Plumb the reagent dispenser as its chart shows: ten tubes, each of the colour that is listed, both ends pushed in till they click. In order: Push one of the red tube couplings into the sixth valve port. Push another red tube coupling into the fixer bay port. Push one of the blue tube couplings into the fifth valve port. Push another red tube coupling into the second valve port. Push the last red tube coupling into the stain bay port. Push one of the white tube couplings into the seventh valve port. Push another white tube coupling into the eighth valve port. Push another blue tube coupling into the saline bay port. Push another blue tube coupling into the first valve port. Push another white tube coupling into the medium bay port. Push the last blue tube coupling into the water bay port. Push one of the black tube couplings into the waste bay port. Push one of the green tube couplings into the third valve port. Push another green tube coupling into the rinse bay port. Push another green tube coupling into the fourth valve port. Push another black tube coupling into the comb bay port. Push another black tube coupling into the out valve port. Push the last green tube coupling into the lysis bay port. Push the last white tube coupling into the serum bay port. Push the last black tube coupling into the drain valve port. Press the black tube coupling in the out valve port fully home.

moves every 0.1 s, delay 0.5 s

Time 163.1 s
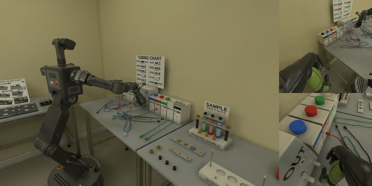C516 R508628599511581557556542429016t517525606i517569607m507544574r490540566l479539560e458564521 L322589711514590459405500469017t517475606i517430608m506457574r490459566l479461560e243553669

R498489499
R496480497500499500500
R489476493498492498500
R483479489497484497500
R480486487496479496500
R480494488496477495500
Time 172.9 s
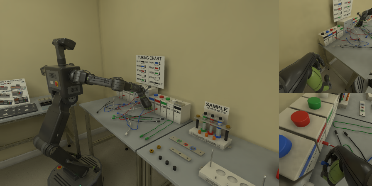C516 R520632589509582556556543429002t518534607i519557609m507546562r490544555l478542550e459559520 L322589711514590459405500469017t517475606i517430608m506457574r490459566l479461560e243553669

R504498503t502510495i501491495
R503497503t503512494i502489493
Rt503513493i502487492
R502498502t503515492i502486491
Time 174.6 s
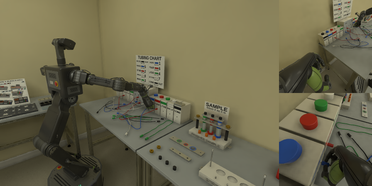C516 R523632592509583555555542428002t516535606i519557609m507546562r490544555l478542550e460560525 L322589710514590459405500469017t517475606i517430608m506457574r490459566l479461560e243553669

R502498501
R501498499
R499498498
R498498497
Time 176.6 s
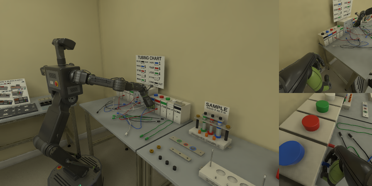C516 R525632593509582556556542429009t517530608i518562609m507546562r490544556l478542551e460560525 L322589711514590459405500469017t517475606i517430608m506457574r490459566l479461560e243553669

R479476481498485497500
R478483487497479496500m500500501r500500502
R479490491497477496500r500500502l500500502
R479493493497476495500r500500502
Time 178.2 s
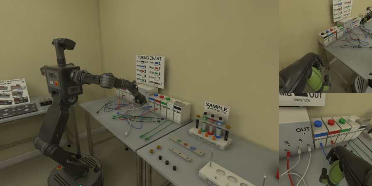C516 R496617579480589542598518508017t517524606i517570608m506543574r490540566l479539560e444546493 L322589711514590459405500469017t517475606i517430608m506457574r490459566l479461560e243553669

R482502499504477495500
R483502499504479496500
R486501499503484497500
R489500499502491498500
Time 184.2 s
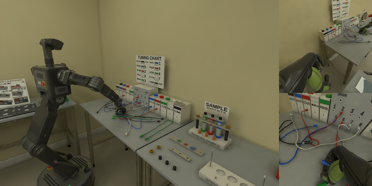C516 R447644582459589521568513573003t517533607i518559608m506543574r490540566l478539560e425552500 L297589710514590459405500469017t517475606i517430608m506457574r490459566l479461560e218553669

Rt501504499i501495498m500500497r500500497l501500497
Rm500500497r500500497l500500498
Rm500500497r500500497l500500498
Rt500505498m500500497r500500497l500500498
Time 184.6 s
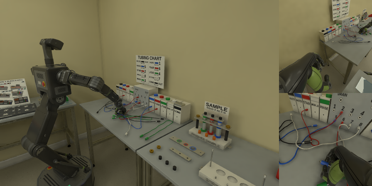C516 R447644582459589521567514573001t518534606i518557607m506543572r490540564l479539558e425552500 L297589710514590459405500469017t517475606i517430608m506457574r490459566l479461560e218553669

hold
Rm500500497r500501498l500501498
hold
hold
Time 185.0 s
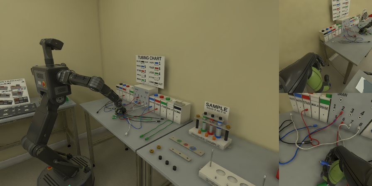C516 R447644582459589521567514573002t518534606i519557608m506543568r490540560l479540555e425552500 L297589710514590459405500469017t517475606i517430608m506457574r490459566l479461560e218553669

Rm500501498r499501499l500501499
hold
hold
Rm500501499r500501499
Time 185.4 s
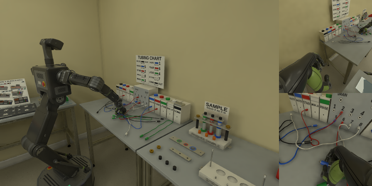C516 R447644582459589521567514573001t517534606i519557608m506543565r491540558l479541552e425552500 L297589710514590459405500469017t517475606i517430608m506457574r490459566l479461560e218553669

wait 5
R500489499t501506497i501493497r500501499
R500477500t501507496i501492496
R501464505500502500500t501508497
R503456511500506500500
R505460514500514500500t501508496i502491495
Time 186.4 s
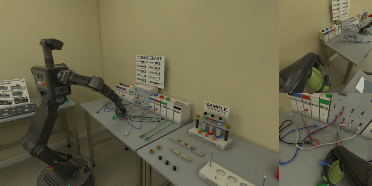C516 R447644582459589521567514573002t517534606i519557608m506545562r490542556l478542551e425552500 L297589710514590459405500469017t517475606i517430608m506457574r490459566l479461560e218553669

R505468516500520500500t501511495i502489494
R506476518500524500500t502513494i503488493
R507482520501526499500t502514493i503487492
R507486522501526499500t502515492i503485491
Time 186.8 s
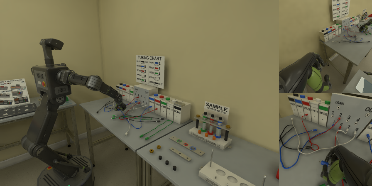C516 R448631585460589523570514570002t517534606i518557608m506545562r490543556l478542551e422549496 L297589710514590459405500469017t517475606i517430608m506457574r490459566l479461560e218553669

R507489522501526499500t502516491i503484490
R507492521501526499500
R508494521500527499500
R508494521500527499500
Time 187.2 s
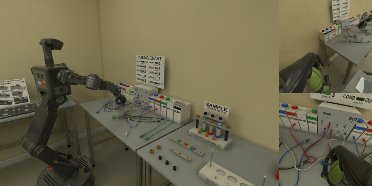C516 R451620593471589534590513543002t517534606i518557608m506545562r490543556l478542551e422549496 L297589710514590459405500469017t517475606i517430608m506457574r490459566l479461560e218553669

R508496521500526499500e518507539
R508498521500526499500
R509497521500526499500
R509499521499526499500
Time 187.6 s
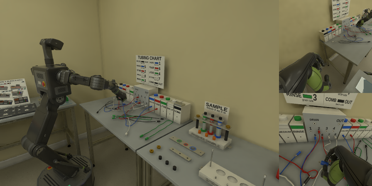C516 R455617603487589543599512505002t517534606i520557608m506545562r490543556l478542551e429553506 L297589710514590459405500469017t517475606i517430608m506457574r490459566l479461560e218553669

R510499522499526499500t503515492i502485491
R511500524500526499500t503516491i502485490
R513502525500525499500t502512494i501488493l500500499e501508555
R515506527499522500500t502509496i502491495e497507555
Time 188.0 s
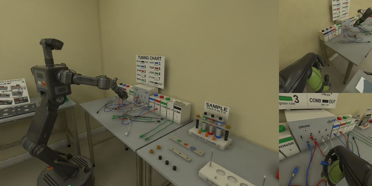C516 R460615613506589545594510467002t517534606i520557608m506545562r490543556l478542551e436556524 L297589710514590459405500469017t517475606i517430608m506457574r490459566l479461560e218553668

R518509528499518500500t502507496i500492495e494506551
R517509522500510499500t502509495e493508536
R514507514t502510495i500490494e495505521
R508504505t502512494i502489493
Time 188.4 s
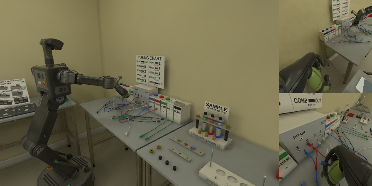C516 R466616623523589538574509434002t517534606i520557609m506545562r490543556l478542551e438560546 L297589710514590459405500469017t517475606i517430608m506457574r490459566l479461560e218553668

R503501500500500500500t502508496i502492495
Ri501493496
hold
hold
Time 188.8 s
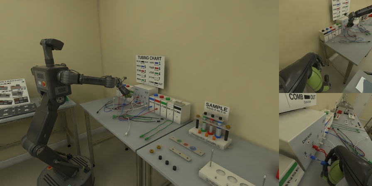C516 R473620633530590533562508422002t518534606i518557608m506545562r490543555l478542550e436563562 L297589711514590459405500469017t517475606i517430608m506457574r490459566l479461560e218553668

Rt501508497
hold
hold
hold
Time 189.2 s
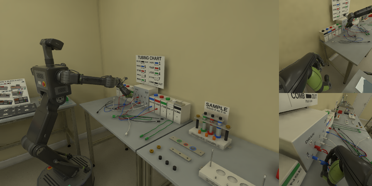C516 R474620634530590533562508422002t518534606i518557608m506545562r490543555l478542550e435563563 L297589710514590459405500469017t517475606i517430608m506457574r490459566l479461560e218553668

R506500503499500501500
R512500508498500503500
R514501510498500504500
R514501508498500503500
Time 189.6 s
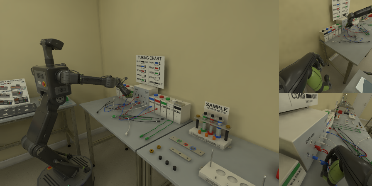C516 R474621634530590533562508422002t518534606i518557608m506545562r490543555l478542550e435563563 L297589710514590459405500469017t517475606i517430608m506457574r490459566l479461560e218553668

R512500506
R509499505
R506499503500500500500
R504498503
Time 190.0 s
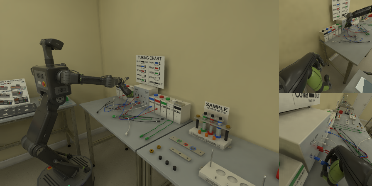C516 R479621637526592530562508422002t518534606i518557608m506545562r490543555l478542550e434563568 L297589710514590459405500469017t517475606i517430608m506457574r490459566l479461560e218553668

R503499502
R504499502
R504498502t501509495i502490494
R504497502t501510494i502489493
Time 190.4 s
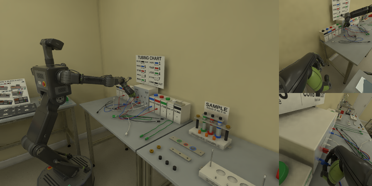C516 R482622639525592530562508422002t518534606i518557608m506545562r490543555l478542550e432563572 L297589710514590459405500469017t517475606i517430608m506457574r490459566l479461560e218553668

Rt502512493i503487492
Rt502514493i503486491
Rt503515492i504485490
Rt503516491i504484489
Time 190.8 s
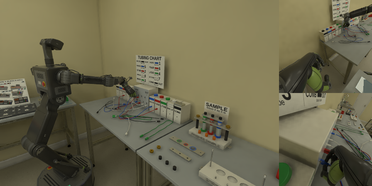C516 R483621640525592529562508422002t517534606i518557608m506545562r490543555l478542550e432563574 L297589710514590459405500469017t517475606i517430608m506457574r490459566l479461560e218553668

hold
hold
R502498501
R503497502i504483489
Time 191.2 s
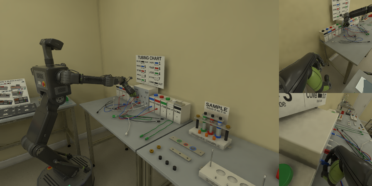C516 R484621640525592529562508422002t517535606i518557608m506545562r490543555l478542550e431563574 L297589710514590459405500469017t517475606i517430608m506457574r490459566l479461560e218553668

R504497504
R505497505
R505498504
R504499502
hold
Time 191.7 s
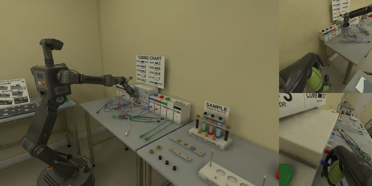C516 R484621641525592529562508422002t517535606i518557608m506545562r490543555l478542550e431563575 L297589710514590459405500469017t517475606i517430608m506457574r490459566l479461560e218553668

hold
hold
R502498500
R501498499
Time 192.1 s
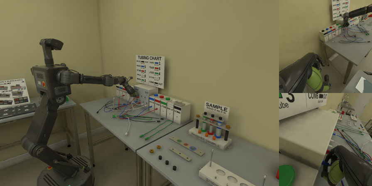C516 R485621641525592529561508422001t516535606i518557608m506545562r490543555l478542550e431563576 L297589710514590459405500469017t517475606i517430608m506457574r490459566l479461560e218553668

R500498499
R499498498
hold
hold
R501498500t502511495i502488493
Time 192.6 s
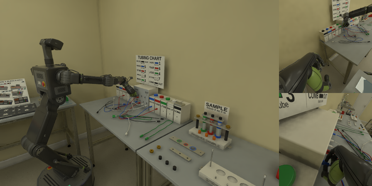C516 R485621641525592529562508422001t516535606i518557608m506545562r490543555l478542550e431563576 L297589710514590459405500469017t517475606i517430608m506457574r490459566l479461560e218553668

R502498501t501504499i501496498
Rt500499500i500501500
Rt500497500i499503500
Rt500495500i499505499
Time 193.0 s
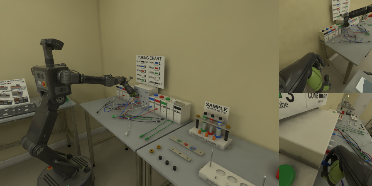C516 R484621641525592530562508422001t517535606i518557609m506545562r490543555l478542550e431563575 L297589710514590459405500469017t517475606i517430608m506457574r490459566l479461560e218553668

Rt500489501i499513499m500499505r500499504l501498502
R499496497t500492501i499510499m500498507l501498505
R497492495t500496500i499506500m500499508r500498507l500499504
R495489491503501501500i500501500m500500506r500499504l500499506
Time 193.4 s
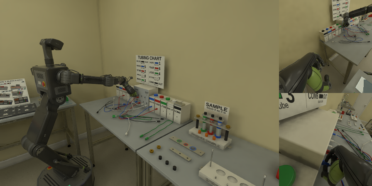C516 R485621642525592530562508422003t517534606i518558609m506545562r490543555l478542550e431563576 L297589710514590459405500469017t517475606i517430608m506457574r490459566l479461560e218553668

R492488488507501502500i500499500m500500505
R491489486510500503500r500500502l501500504
R491492487510500504500r500500502e509494472
R493494490508500503500r500500502e506495480
